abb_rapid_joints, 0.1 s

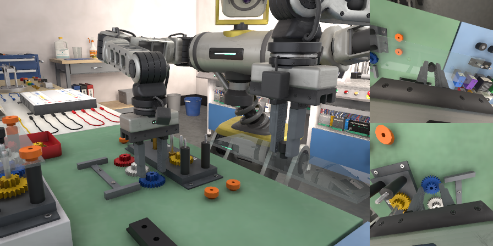R joints 94 0 -99 74 -84 83 -7, 448 65 32, 0 0 -100, 98 -18 0, 38. L joints 123 67 -114 106 104 -93 26, 407 331 136, 0 0 -100, 19 98 0, 17. Torso joints 304. Base. Camera 817 516 285, -70 -67 -26, -69 72 0
T_ROB_R: MoveAbsJ [94.0,0.0,-98.9,74.0,-83.6,82.7,-6.6], vmax, fine, tool0;
T_ROB_R: g_MoveTo 37.8;
T_ROB_L: MoveAbsJ [123.3,67.0,-114.2,106.3,104.0,-92.8,26.2], vmax, fine, tool0;
T_ROB_L: g_MoveTo 16.9;
Set_torso [304.4];
Set_base [0.0,0.0,0.0];

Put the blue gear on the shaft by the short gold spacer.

T_ROB_R: MoveAbsJ [93.0,-0.1,-99.6,73.9,-84.3,81.8,-6.5], vmax, fine, tool0;
T_ROB_R: g_MoveTo 37.4;
T_ROB_L: MoveAbsJ [123.3,67.0,-114.2,106.3,104.0,-92.9,26.3], vmax, fine, tool0;
T_ROB_L: g_MoveTo 0.1;
Set_base [0.0,0.1,0.0];
